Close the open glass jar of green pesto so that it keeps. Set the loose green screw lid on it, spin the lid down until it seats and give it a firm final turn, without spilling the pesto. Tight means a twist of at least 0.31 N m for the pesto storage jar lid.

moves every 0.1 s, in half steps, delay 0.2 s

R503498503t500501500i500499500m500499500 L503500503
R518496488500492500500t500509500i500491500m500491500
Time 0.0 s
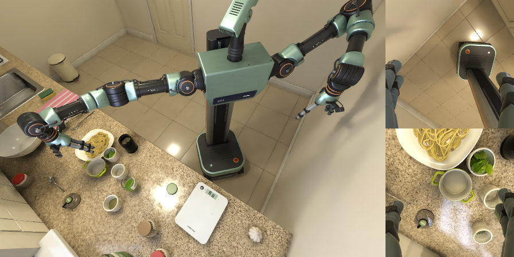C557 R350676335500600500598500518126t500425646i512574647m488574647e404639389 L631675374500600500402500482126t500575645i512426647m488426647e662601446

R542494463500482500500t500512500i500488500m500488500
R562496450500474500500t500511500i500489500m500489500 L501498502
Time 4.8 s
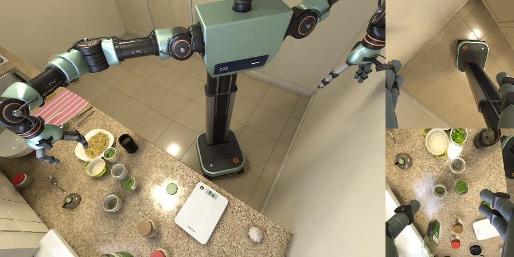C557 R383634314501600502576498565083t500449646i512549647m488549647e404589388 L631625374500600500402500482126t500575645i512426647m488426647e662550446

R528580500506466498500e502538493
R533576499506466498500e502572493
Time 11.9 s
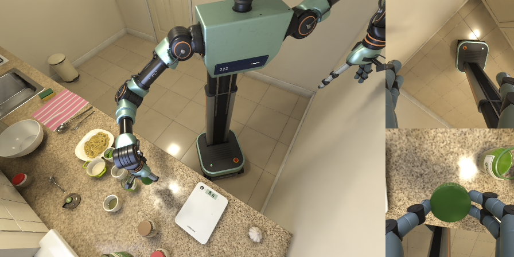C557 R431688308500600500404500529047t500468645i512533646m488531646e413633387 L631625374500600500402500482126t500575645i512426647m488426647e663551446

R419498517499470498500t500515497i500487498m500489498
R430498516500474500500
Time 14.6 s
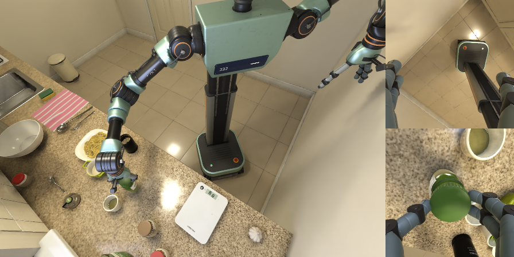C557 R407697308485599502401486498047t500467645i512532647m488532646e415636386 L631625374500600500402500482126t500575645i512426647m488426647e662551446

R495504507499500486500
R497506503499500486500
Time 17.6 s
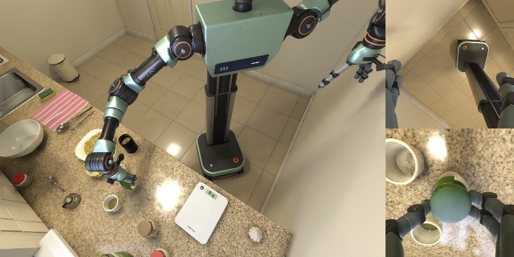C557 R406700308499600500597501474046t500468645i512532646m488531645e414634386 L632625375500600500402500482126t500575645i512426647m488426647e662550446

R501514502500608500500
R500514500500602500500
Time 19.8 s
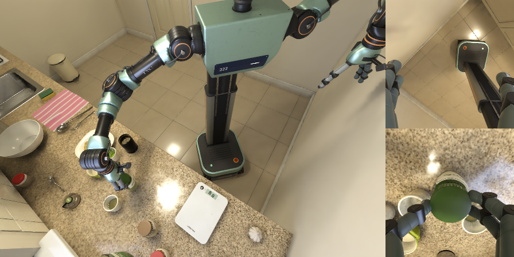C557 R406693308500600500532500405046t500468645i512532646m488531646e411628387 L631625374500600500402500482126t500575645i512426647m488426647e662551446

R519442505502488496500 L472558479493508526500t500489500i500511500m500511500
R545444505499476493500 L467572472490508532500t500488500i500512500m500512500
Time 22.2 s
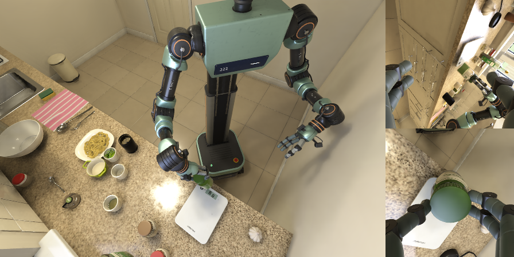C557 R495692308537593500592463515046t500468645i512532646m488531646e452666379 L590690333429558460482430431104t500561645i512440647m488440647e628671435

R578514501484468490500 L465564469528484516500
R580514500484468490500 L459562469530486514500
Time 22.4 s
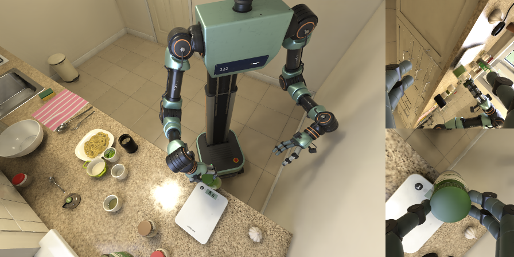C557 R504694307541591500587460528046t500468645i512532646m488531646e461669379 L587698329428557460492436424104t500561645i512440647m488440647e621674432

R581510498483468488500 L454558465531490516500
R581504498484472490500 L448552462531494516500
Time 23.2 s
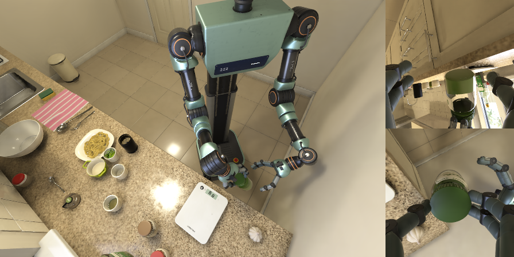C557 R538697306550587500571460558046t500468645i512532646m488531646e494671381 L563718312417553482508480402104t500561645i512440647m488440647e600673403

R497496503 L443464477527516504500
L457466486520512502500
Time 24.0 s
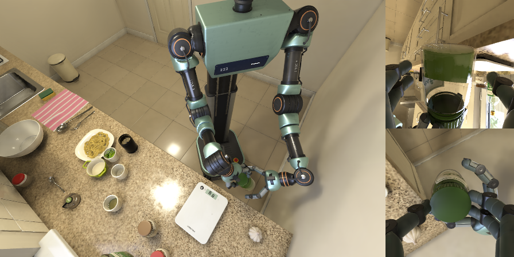C557 R540697306550587500571460558046t500468645i512532646m488531646e497671381 L548711305414550506495504400104t500561645i512440647m488440647e595658378

L500496503
R498498501
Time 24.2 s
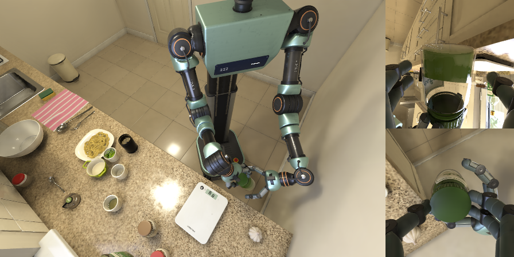C557 R539697306550587500571460558046t500468645i512532646m488531646e497671381 L548711305414550506495504400104t500561645i512440647m488440647e595658378

hold
hold
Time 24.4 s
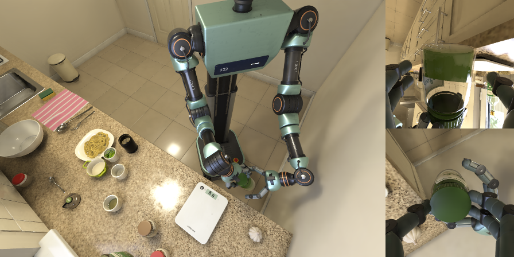C557 R539697305550587500571460558046t500468645i512532646m488531646e497671381 L548711305414550506495504400104t500561645i512440647m488440647e595658378

Lt500497500i500502500m500502500
Lt500489500i500510500m500510500
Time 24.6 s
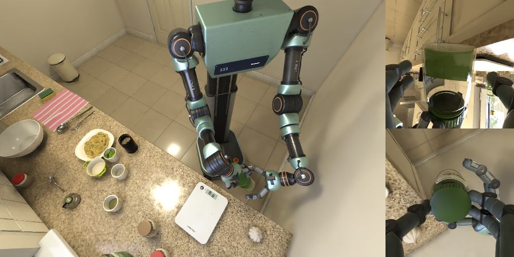C557 R539697305550587500571460558046t500468645i512532646m488531646e497671381 L548711305414550506495504400104t500561645i512440647m488440647e595658378

Lt500487500i500512500m500512500
Li500512500m500512500
Lt500495500i500512500m500512500
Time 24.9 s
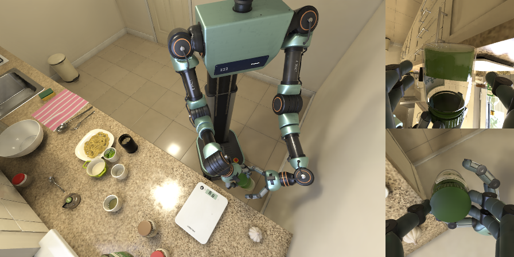C557 R539697305550587500571460558046t500468645i512532646m488531646e497671381 L548711305414550506495504400092t500555645i512446647m488446647e595658378

Lt500497500i500512500m500512500
Lt500496500i500512500m500512500
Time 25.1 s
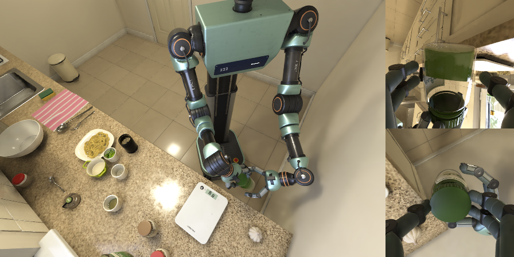C557 R539697305550587500571460558046t500468645i512532646m488531646e497671381 L548711305414550506495504400081t500549645i512451647m488451647e595658378

Lt500493500i500505500m500505500
R500496503 Lt500491500i500499500m500499500
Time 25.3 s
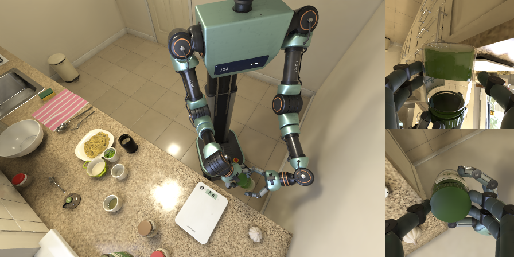C557 R539697305550587500571460558046t500468645i512532646m488531646e497671381 L548711305414550506495504400073t500548645i512458647m488458647e595658378

Lt500490500i500498500
Lt500497500i500505500m500505500
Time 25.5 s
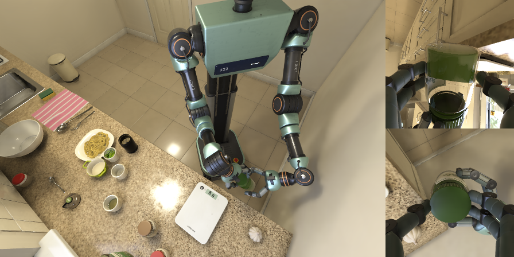C557 R539697305550587500571460558046t500468645i512532646m488531646e497671381 L548711305414550506495504400066t500545645i512463647m488462647e595658378

Lt500487498i500517498m500517498
Lt500476494i500526495m500526495
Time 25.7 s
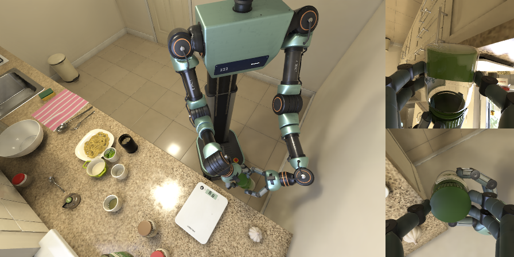C557 R539697305550587500571460558046t500468645i512532646m488531646e497671381 L548711305414550506495504400062t500539646i512460647m488460647e595658378

Lt500471492i500526494m500526494
Lt500468490i500528493m500528493
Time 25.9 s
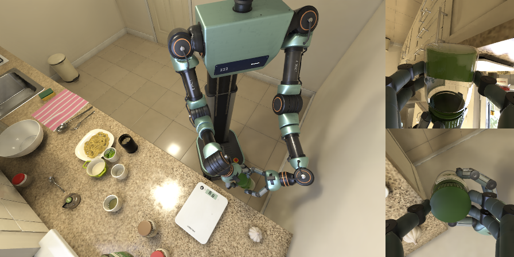C557 R539697305550587500571460558046t500468645i512532646m488531646e497671381 L548711305414550506495504400060t500539646i512463647m488462647e595658378

Lt500470491i500527493m500527493
R500496503 Lt500471492i500526494m500526494
Lt500472492
Lt500473493i500525494m500525494
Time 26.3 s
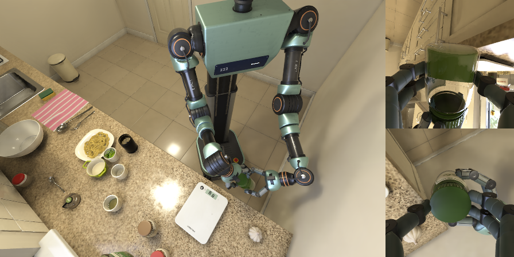C557 R539697305550587500571460558046t500468645i512532646m488531646e497671380 L548711305414550506495504400058t500538645i512464647m488463647e595658378

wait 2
R500496503513520500500 Li500524494
R500496503523540500500
R500496503527546499500
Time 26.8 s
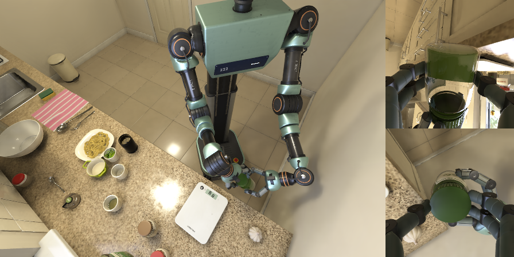C557 R539697305550587500571460558046t500468645i512532646m488531646e497671380 L548711305414550506495504400058t500538645i512464647m488463647e595658378

R500498503527544499500
R500498503517528499500
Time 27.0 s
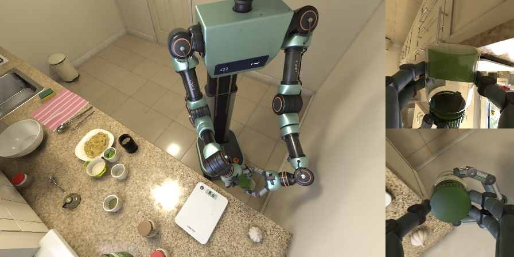C557 R539697305549587500578456544046t500468645i512532646m488531646e497671380 L548711305414550506495504400057t500539645i512464647m488464647e595658378

R500496503506512501500 Li500523495m500523495
hold
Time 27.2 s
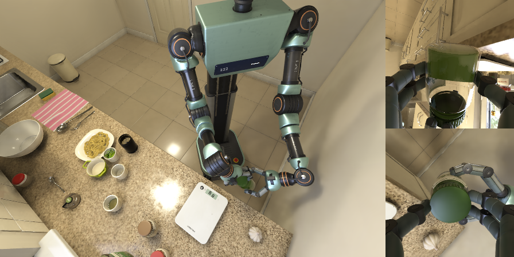C557 R539697305550587500584452526046t500468645i512532646m488531646e497671380 L548711306414550507494504400057t500539646i512465646m488464646e595658378

hold
R501498504502502499500
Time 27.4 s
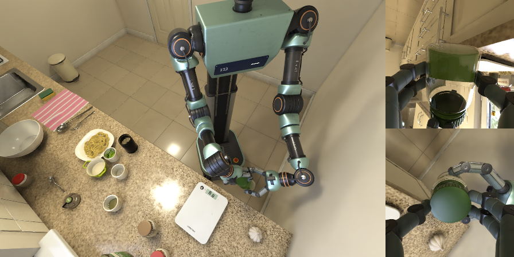C557 R539697305549587500585452521046t500468645i512532646m488531646e497671380 L548711305414550507494504400057t500539646i512465646m488465646e595658378

L500498503
R500498503507510499500
R500496503513520500500
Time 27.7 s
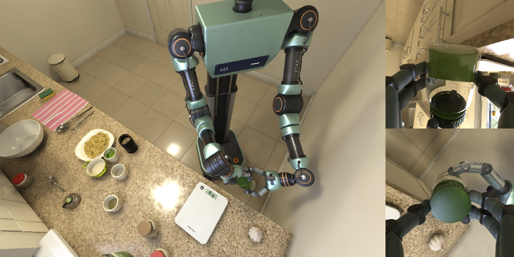C557 R539697305549587500585452521046t500468645i512532646m488531646e497671380 L548711306414550508494504400057t500539646i512465646m488465646e595658377

R500496503513522500500
hold
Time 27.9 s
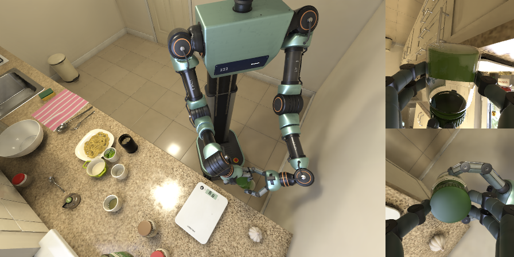C557 R539697305549587501586451517046t500468645i512532646m488531646e497670380 L548711306414550508494505400057t500539646i512465646m488465646e595658378

hold
hold
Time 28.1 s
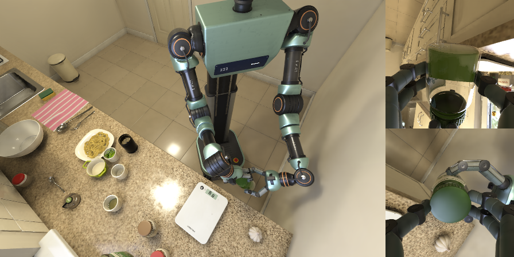C557 R539697305549587501587451509046t500468645i512532646m488531646e497670380 L548711306414550508494505400057t500539646i512465646m488465646e595658377

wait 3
R501496504
hold
R501498504502504499500
hold
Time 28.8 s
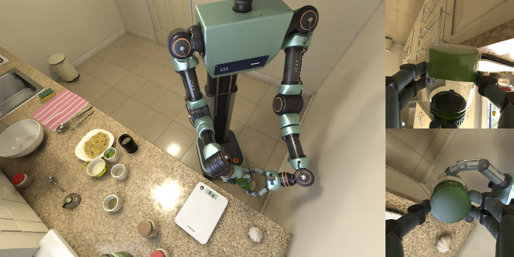C557 R539697305549587501587451509046t500468645i512532646m488531646e497671380 L548711306414550508494505400057t500539646i512465646m488465646e595658378

Lt500478495i500517497m500517497
Lt500492499i500506500m500506500
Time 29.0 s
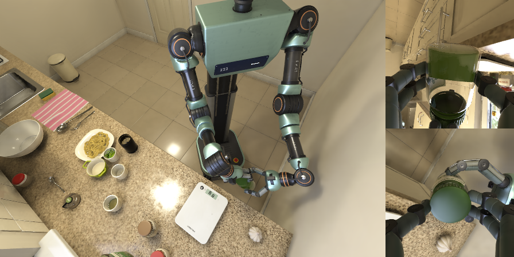C557 R539697305549587500587451509046t500468645i512532646m488531646e497671380 L548711306414550508494505400057t500539646i512465646m488465646e595658378

Lt500501500i500499500m500499500
Lt500502500i500498500m500498500
Lt500503500i500497500m500497500
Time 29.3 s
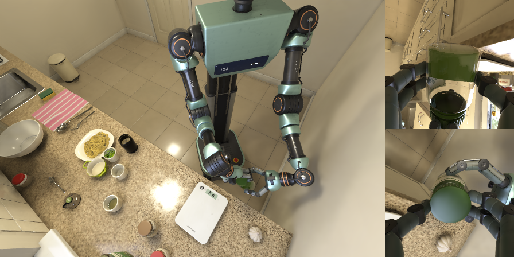C557 R539697305549587500587451509046t500468645i512532646m488531646e497671380 L548711306414550508494504400058t500540646i512465646m488464646e595658378

Lt500504500i500497500m500497500
Lt500511500i500486500m500487500
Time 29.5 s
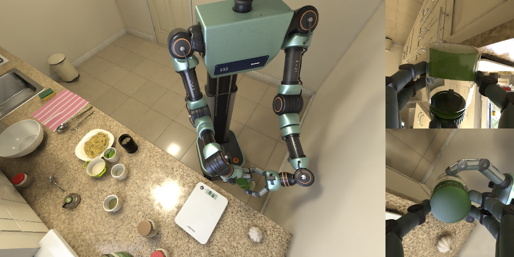C557 R539697305549587500587451508046t500468645i512532646m488531646e497671380 L548711306414550507494504400062t500541646i512463646m488462646e595658378

Lt500518499i500475499m500476499
Lt500516500i500480500m500481500
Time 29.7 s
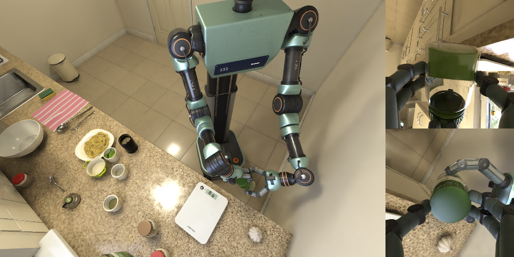C557 R539697306549587500587451508046t500468645i512532646m488531646e497671380 L548711305414550506495504400065t500543646i512461646m488460646e595658378

Li500489500m500490500
Lt500503500i500498500
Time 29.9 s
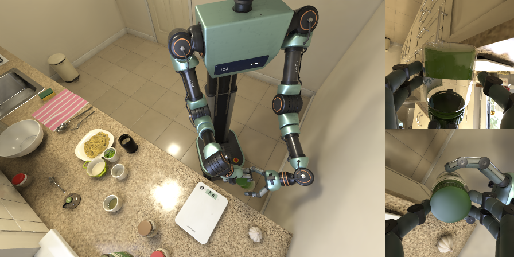C557 R539697306550587501587451507046t500468645i512532646m488531646e497671380 L548711305414550506495504400093t500555646i512445647m488445647e595658378

hold
hold
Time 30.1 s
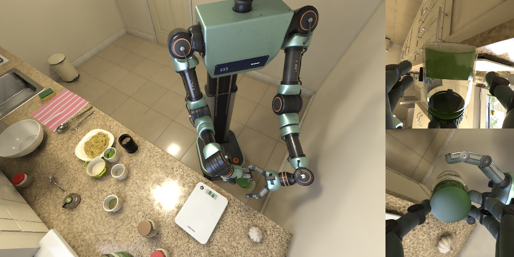C557 R540697306550587501587451507046t500468645i512532646m488531646e497671380 L548711305414550506495504400104t500561646i512440647m488440646e595658378

hold
R496496501 L501496504
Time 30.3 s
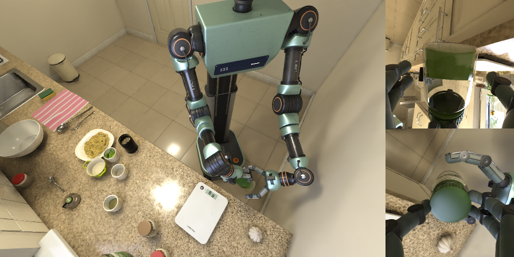C557 R539697306550587501587451507046t500468645i512532646m488531646e497671380 L548711305414550506495504400104t500560646i512440647m488440647e595658378

R475496505 L510488512
R451496506 L519478520
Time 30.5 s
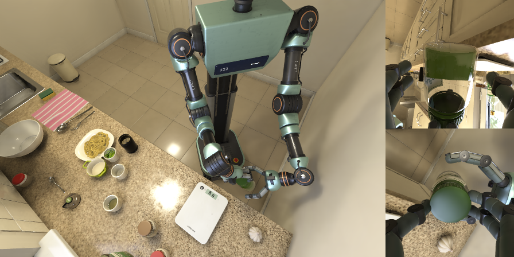C557 R539697305550587501587451507046t500468645i512532646m488531646e497671380 L548711306414550506495504400104t500561646i512440647m488440647e595659379

R429498508500502500500 L526472525
R415496510503504503500 L530468530
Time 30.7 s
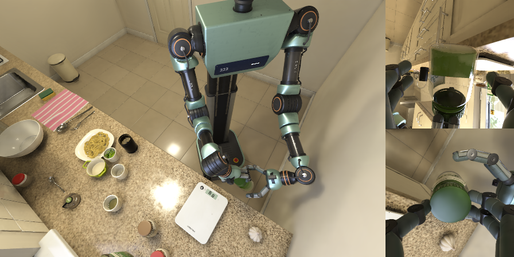C557 R536697306549587500587451507046t500468645i512532646m488531646e495671380 L550710307414550506495504400104t500561646i512440647m488440647e595660380

R409490509505510506500t500528491i500476493m500479495 L531468532
R407486506509518511500 L531468532
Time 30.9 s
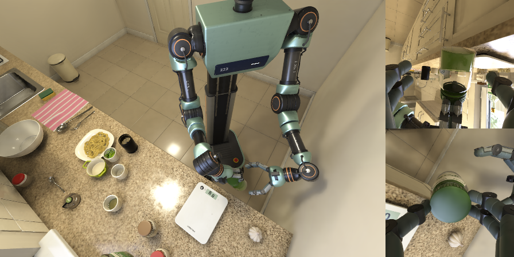C557 R525697307548587500587452505046t500468645i512532646m488531646e483672381 L553706310414551506495504400104t500561646i512440647m488440647e596664386

R403482504512522511500 L532466530
R407476503512520511500 L529472526
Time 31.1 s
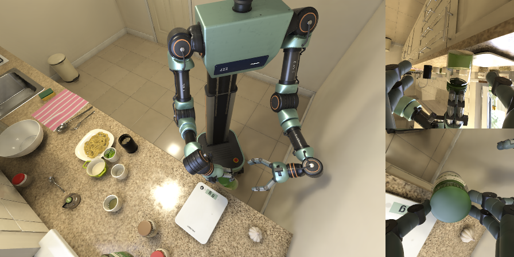C557 R517697307546589500589454501046t500468645i512532646m488531646e478672381 L556703313414551506495504400104t500561646i512440647m488440647e596665387

R406472504510520512500 L515482516
R406472504509522511500
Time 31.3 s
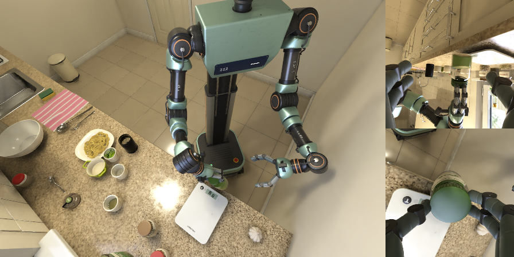C557 R504694307541591501591459489046t500468645i512532646m488531646e463670379 L560699316414551506495504400104t500561646i512440647m488440647e599668392

R406474504509522511500 L500498503
R406472504507522512500
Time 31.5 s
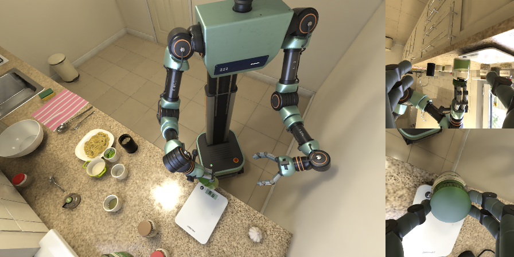C557 R493691307537593500591464480046t500468645i512532646m488531646e453666379 L561698317414550506495504400104t500561646i512440647m488440647e599668392

R403472504507522512500
R406474504507522512500 L503498503
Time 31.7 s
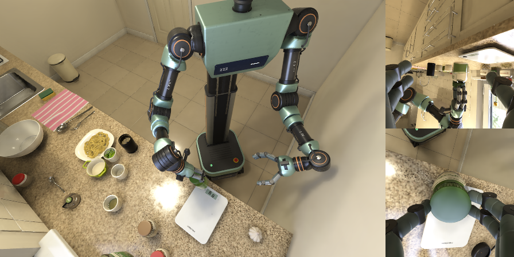C557 R483689307533595500591469471046t500468645i512532646m488531646e443661379 L560699317414550506495504400104t500561646i512440647m488440647e599668392

R407476506507522512500t500527492i500477494
R404480506506522513500
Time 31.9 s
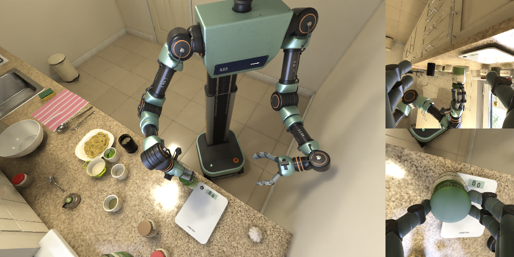C557 R474687307530596500590472465046t500468645i512532646m488531646e438658380 L560699317414550506495504400104t500561646i512440647m488440647e599668392

R406486504506522513500
R406490504504522512500
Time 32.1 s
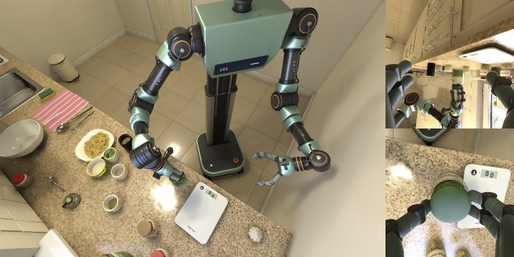C557 R461685308524597501587479455046t500468645i512532646m488531646e425648382 L560699317414550506495504400104t500561646i512440647m488440647e599668392

R403494504504524512500
R404496506503524513500t500526492i500478494m500480495
